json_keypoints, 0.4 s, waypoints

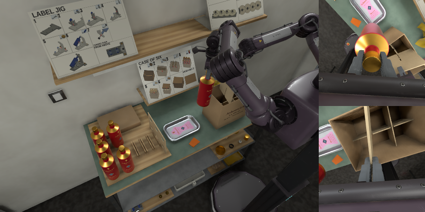R 467 22 360, 0 0 -100, -26 -97 0, 3. L 466 217 508, 0 0 -100, 70 -71 0, 31. Base. Camera -178 815 1214, 61 -28 -75, -46 -89 -4
{"right": {"points": [467.0, 21.5, 480.5, 470.3, 32.9, 360.5, 464.4, 10.7, 360.4]}, "left": {"points": [466.0, 216.2, 627.9, 484.0, 198.5, 507.8, 447.8, 235.0, 508.0]}, "base": [0.0, 0.0, 0.000]}

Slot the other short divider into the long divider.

{"right": {"points": [466.8, 17.9, 417.4, 466.8, 28.1, 297.4, 466.6, 8.1, 297.4]}, "left": {"points": [465.6, 215.7, 629.8, 472.6, 209.2, 509.7, 458.6, 223.5, 509.8]}, "base": [0.1, 0.2, 0.000]}
